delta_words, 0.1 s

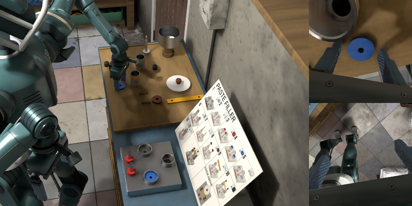R -227 838 567, 0 100 0, -30 0 -95, 110. L -117 1199 1316, -1 100 1, -33 0 -95, 62. Base. Camera 1227, 2 71 71, 100 -3 0

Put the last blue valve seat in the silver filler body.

R right 0 L close 40
